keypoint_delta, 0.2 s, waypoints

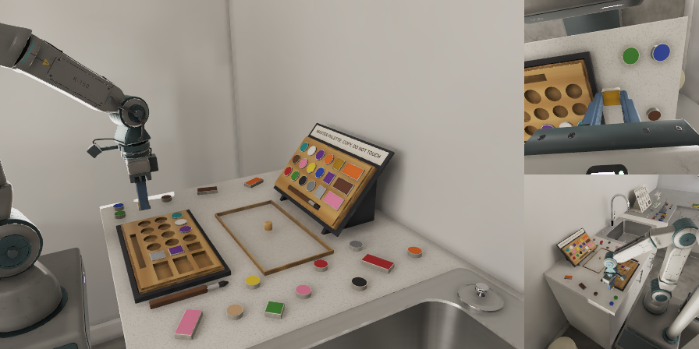R -304 403 876, 0 100 0, -37 0 93, 27. Base. Camera 447, -1 36 93, 100 4 0

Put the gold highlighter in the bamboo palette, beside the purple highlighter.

R532487465498500504501500496 B500500500
